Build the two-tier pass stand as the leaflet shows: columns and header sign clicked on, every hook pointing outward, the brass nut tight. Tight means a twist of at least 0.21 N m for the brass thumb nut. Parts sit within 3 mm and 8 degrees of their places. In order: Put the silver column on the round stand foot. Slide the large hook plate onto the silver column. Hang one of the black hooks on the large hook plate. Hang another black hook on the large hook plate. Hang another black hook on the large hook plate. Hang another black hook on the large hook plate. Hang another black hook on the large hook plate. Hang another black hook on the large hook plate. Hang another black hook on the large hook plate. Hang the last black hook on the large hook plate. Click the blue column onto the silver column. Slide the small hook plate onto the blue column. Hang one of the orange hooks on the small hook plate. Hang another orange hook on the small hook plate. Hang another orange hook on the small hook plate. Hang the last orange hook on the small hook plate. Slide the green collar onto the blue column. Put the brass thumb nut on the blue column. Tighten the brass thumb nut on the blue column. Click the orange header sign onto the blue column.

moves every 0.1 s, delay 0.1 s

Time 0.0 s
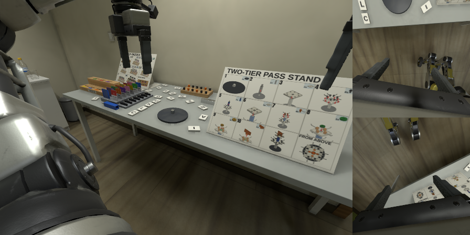C530 R564516290500600500433500574110e583493228 L469519352500600500567500426110e418494311 E548529

hold
R500498500 L500498500
R500493500e500493500 L500493500e500493500
R500487500e501486500 L500487500e500486500
R500481500e500481500 L500481500e500481500
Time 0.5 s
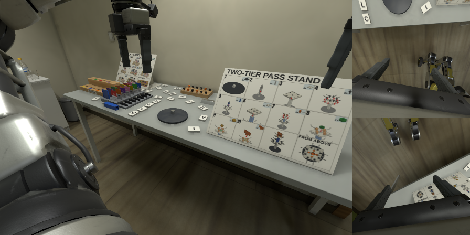C530 R564515290500600500433500574110e582494228 L469518352500600500567500426110e418495311 E548529

R500476500e498478501 L500476500e502478499
R500474500e497477501 L500474500e502476499
R500477500e499478500 L500477500e501478500
R500480500e500479500 L500480500e500480500
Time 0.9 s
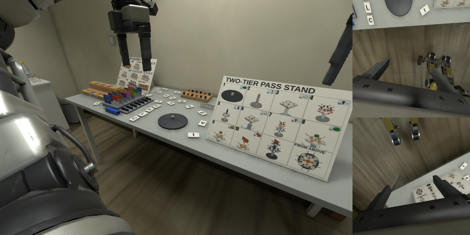C530 R564514290500600500433500574110e582494228 L469517352500600500567500426110e419494311 E548529

R500480500e500480500 L500480500e500480500
R500481500e501481500 L500481500e499481500
R500480500e500480500 L500479500e500480500
R500481500e500480500 L500481500e500481500
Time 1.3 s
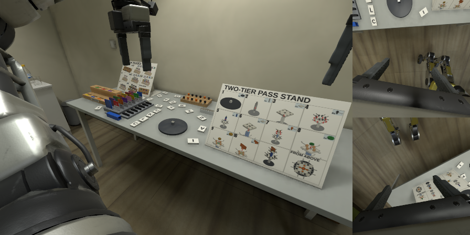C530 R564514290500600500433500574110e582494228 L469517352500600500567500426110e419494311 E548529

R500481500e500481500 L500482500e499481500
R500481500e501481500 L500482500e499481500
R500480500e500480500 L500480500e500480500
R500480500e500480500 L500480500e500480500
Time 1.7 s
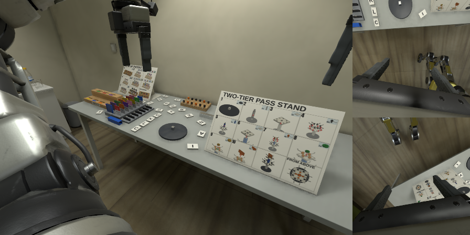C530 R564514289500600500433500574110e582494228 L469517352500600500567500426110e419494311 E548529

R500482500e501481500 L500482500e499481500
R500487500e504483499 L500487500e497484501
R500493500e503490499 L500493500
hold
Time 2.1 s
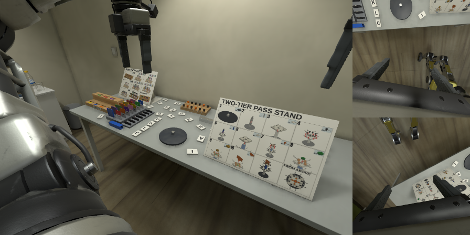C530 R564516289500600500433500574110e583494228 L469519352500600500567500426110e418495311 E548529

hold
hold
hold
R500500500
B501500498
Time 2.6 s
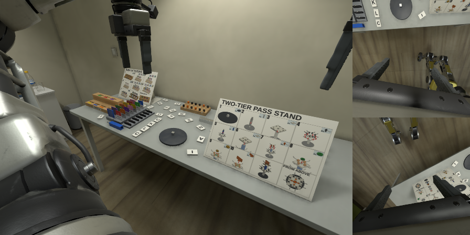C530 R564516289500600500433500574110e583493228 L469519352500600500567500426110e418494311 E548529

B504500493
B508500486
B513500478
B517500471
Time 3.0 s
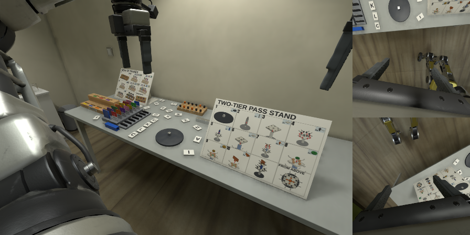C530 R564516290500600500433500574110e582494228 L469519352500600500567500426110e417494310 E548529

R501500500 L502500500 B520499465
B523499459
L501500500 B527499453
B530499448
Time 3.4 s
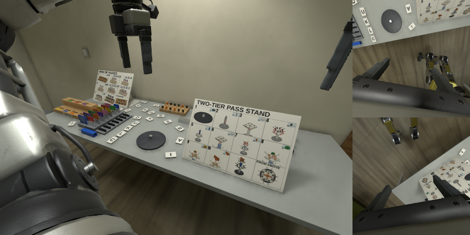C530 R564516289500600500433500574110e582494229 L469519352500600500567500426110e415494309 E548529

B533498442
L501500500 B536498437
R501500499 B539497433
B541497429
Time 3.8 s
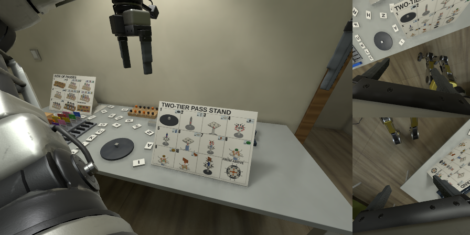C530 R564516289500600500433500574110e581494229 L469519352500600500567500426110e414494308 E548529

B542497425
B544497422
B546497420
R501500500 L501499500 B547496418
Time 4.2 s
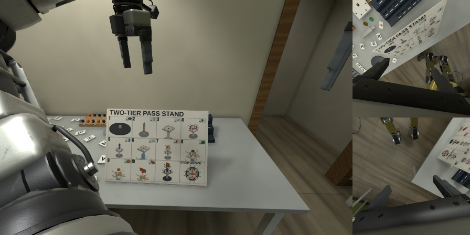C530 R564516289500600500433500574110e581494229 L469519352500600500567500426110e414494307 E548529

B547496416
L501499499 B548496415
B548496415
B548496416
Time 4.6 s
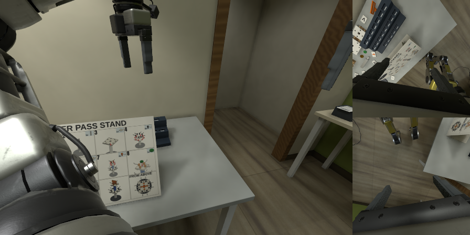C530 R564516289500600500433500574110e581494229 L469519352500600500567500426110e414494307 E548529

B548497417
B547497418
B545497420
B544497422
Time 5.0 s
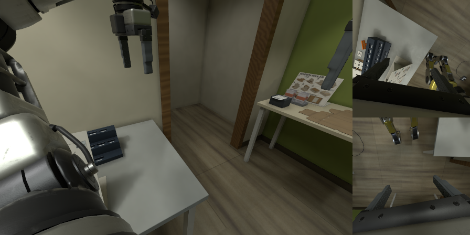C530 R564516289500600500433500574110e581493229 L469519352500600500567500426110e414493307 E548529

B542497426
B540497430
B538497434
L499500499 B536498438
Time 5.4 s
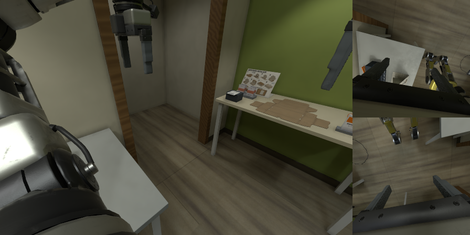C530 R564516289500600500433500574110e581494229 L469519352500600500567500426110e415494308 E548529

B532499443
B529499448
B526499454
B523499460
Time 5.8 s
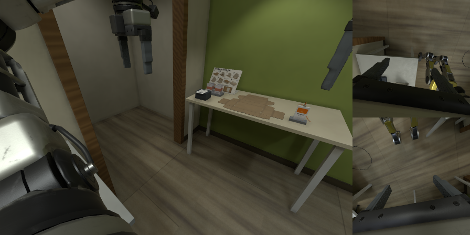C530 R564516289500600500433500574110e582494228 L469519352500600500567500426110e416494309 E548529

B519499467
B515499473
R499500500 L498500499 B511500480
R499500500 B508500486
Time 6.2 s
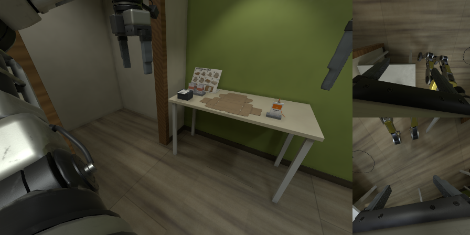C530 R564516289500600500433500574110e582494228 L469519352500600500567500426110e417494310 E548529

R498500501 L498500500
B499500499
B494500501
B489500502
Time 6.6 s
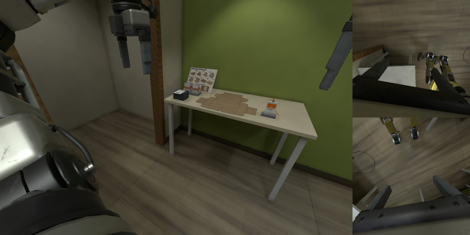C530 R564516290500600500433500574110e583494228 L469519352500600500567500426110e418494311 E548529

B484500503
B478500504
B473500504
B468500505
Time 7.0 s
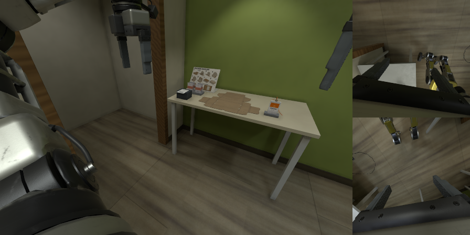C530 R564516290500600500433500574110e584493229 L469519352500600500567500426110e419494312 E548529

B463500506
B459500508
B455500508
B450500509
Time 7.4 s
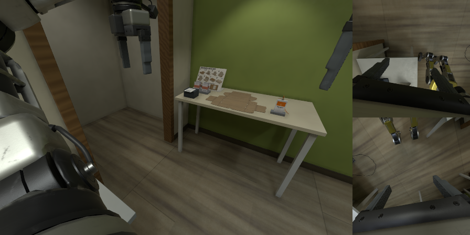C530 R564516290500600500433500574110e584494229 L469519352500600500567500426110e420494313 E548529

B446499509
B443499510
B440499510
B436500511
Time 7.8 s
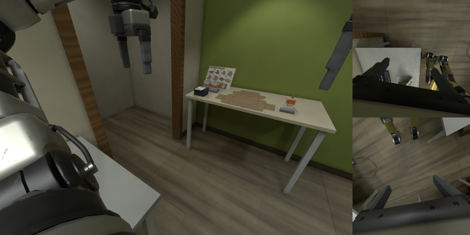C530 R564516290500600500433500574110e585494230 L469519352500600500567500426110e421494313 E548529

B433500512
B431499512
B430499512
B429499512
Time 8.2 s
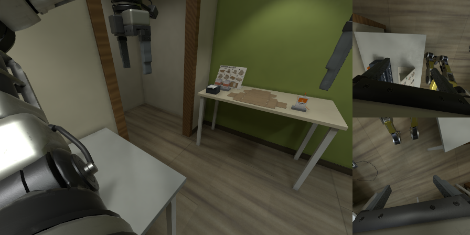C530 R564516290500600500433500574110e586494230 L469519352500600500567500426110e421494314 E548529

B427499513
B426499513
B425499513
B425499513
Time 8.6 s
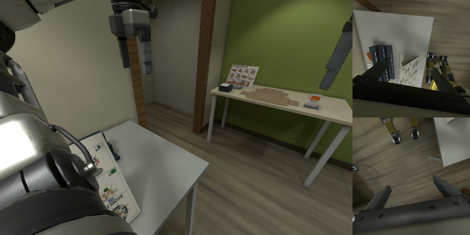C530 R564516290500600500433500574110e586494230 L469519352500600500567500426110e421494314 E548529

B426499513
B427499513
B428499513
B429499512
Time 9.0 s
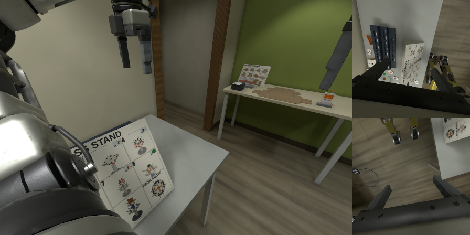C530 R564516290500600500433500574110e586494230 L469519352500600500567500426110e421494314 E548529

B431500512
B433500512
B435499511
B438499511
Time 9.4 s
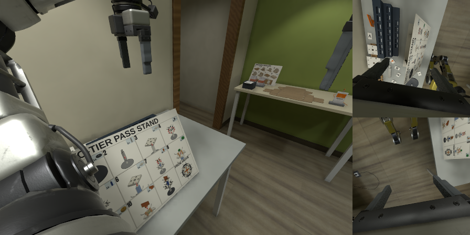C530 R564516290500600500433500574110e585494230 L469519352500600500567500426110e421494314 E548529

B442499510
B446500510
B449500509
B453500508
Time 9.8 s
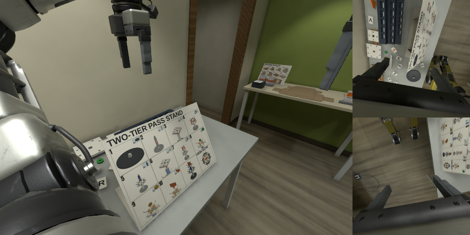C530 R564516290500600500433500574110e585494230 L469519352500600500567500426110e420494313 E548529

B457499507
R501500500 B462499507
B467500506
B472500505
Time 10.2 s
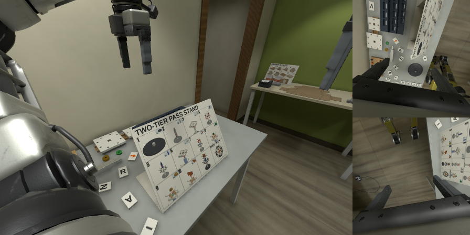C530 R564516290500600500433500574110e584494229 L469519352500600500567500426110e419494313 E548529

B477500504
B482500503
B487500502
B492500501
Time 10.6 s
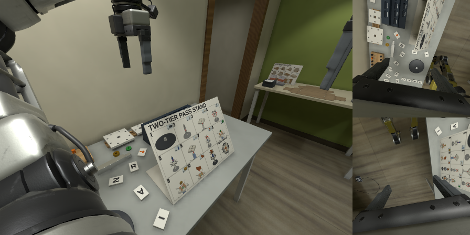C530 R564516290500600500433500574110e583494229 L469519352500600500567500426110e419494312 E548529

hold
hold
hold
R500503500 L500503500
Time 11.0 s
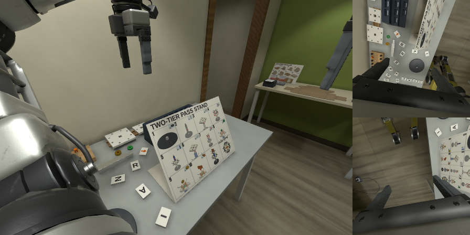C530 R564516290500600500433500574110e583493228 L469519352500600500567500426110e418494311 E548529

R500508500e500508500 L500508500e500508500
R500515500e499516500 L500515500e500516500
R500522500e500521500 L500522500e500522500
R500526500e503524499 L500526500e498524501
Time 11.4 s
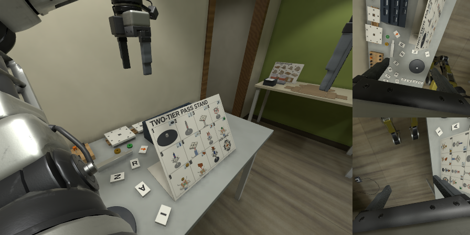C530 R564516290500600500433500574110e583493228 L469519352500600500567500426110e418493311 E548529

R500524500e502523500 L500524500e499523501
R500522500e501521500 L500522500e499521500
R500519500e499519500 L500519500e500519499
R500520500e500520500 L500520500e500520500
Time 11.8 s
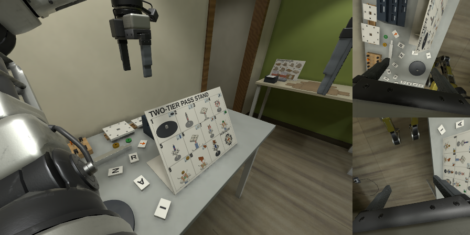C530 R564518290500600500433500574110e584493228 L469521352500600500567500426110e417494311 E548529

R500519500e500520500 L500519500e500520500
R500519500e500520500 L500520500e500520500
R500519500e500520500 L500519500e500520500
R500519500e499519500 L500519500e500520500
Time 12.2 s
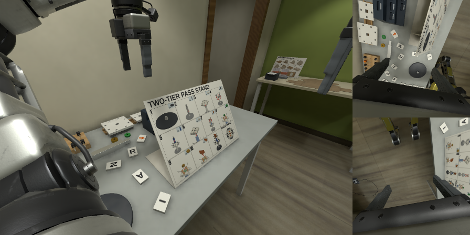C530 R564517290500600500433500574110e584493228 L469521352500600500567500426110e417494311 E548529

R500517500e498518500 L500517500e501518499
R500511500e496514500 L500511500e503513498
Re498507501
hold
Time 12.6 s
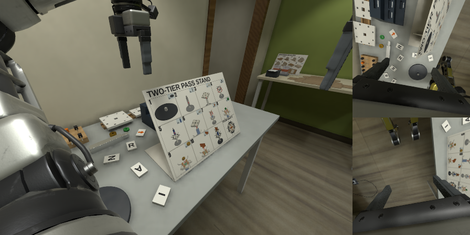C530 R564515290500600500433500574110e583493228 L469519352500600500567500426110e418494311 E548529

hold
hold
hold
L495503506499499501460e502497498
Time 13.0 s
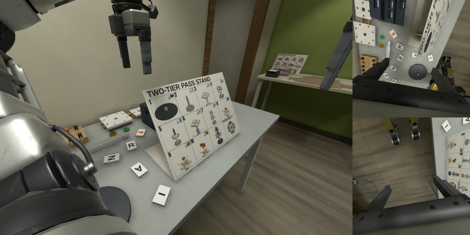C530 R564516290500600500433500574110e583494228 L469519352500600500567500426110e418494311 E548529

L488506513497499503460e506492497
L481515520495498505460e508489496
L474525523494498507473e509488496
L470535520494498507500e506492497
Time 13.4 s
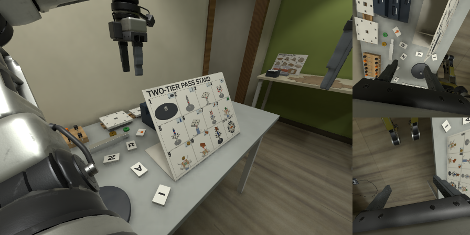C530 R564516290500600500433500574110e583494228 L463523358495600494569500428054e420491310 E548529

L468542515495499507500e499503502
L466545510495500507500e491513506
L465546506494500507500e488518507
L465545502494500507500e488517504
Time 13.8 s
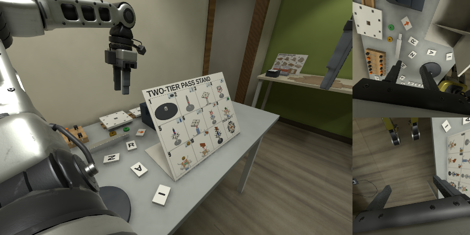C530 R564516290500600500433500574110e583494228 L448542364485598485570500429050e420492311 E548529

L465545498495500506500e488516502
L466546496495501506500e489514501
L468547494495501506500e492513502
L470548493495501505500e493512502
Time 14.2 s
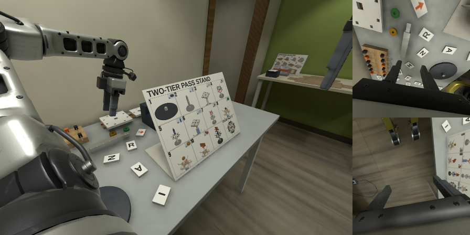C530 R564516290500600500433500574110e583494228 L433562363476594477570500428050e415499312 E548529

L473547492496502504500e495511503
L478544492497502504500
L484538494497501503500
L491527497e496514505
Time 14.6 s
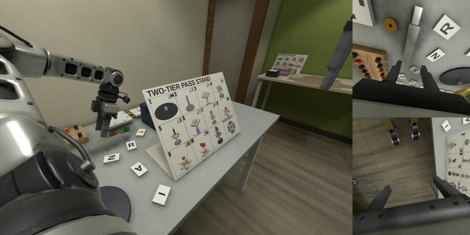C530 R564516290500600500433500574110e583494228 L423581360470591472568500427050e412504313 E548529

L497517499
L500507500
L500502500
hold
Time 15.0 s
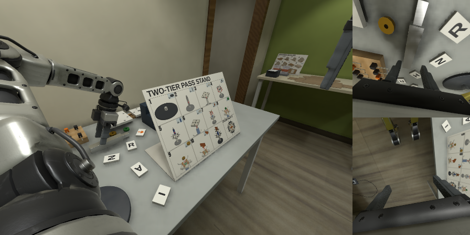C530 R564516290500600500433500574110e583494228 L421588359469591471568500427050e411508315 E548529

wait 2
L499500503
L498500505
L497500506
L498500506
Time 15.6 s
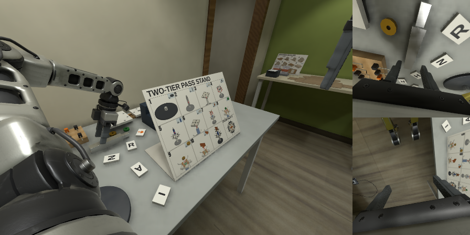C530 R564516290500600500433500574110e583494228 L420588361469591471568500427050e411509316 E548529

L499500504
L499500502
hold
hold
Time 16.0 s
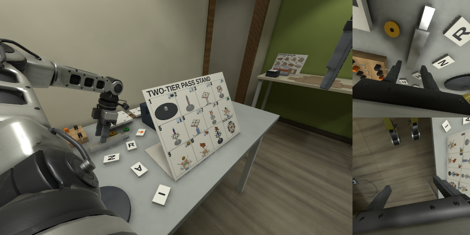C530 R564516290500600500433500574110e583494228 L420588362469591471568500427050e412510316 E548529

hold
L500504500
L500509500
L500516500
L500519500
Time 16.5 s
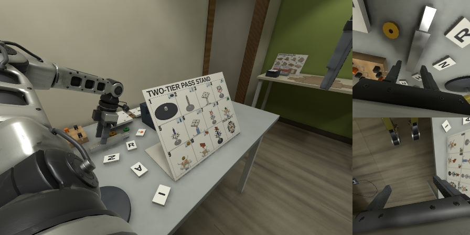C530 R564516290500600500433500574110e583494228 L420590362469591471568500427050e412511317 E548529

L500517500
L500512500
L500506500
hold
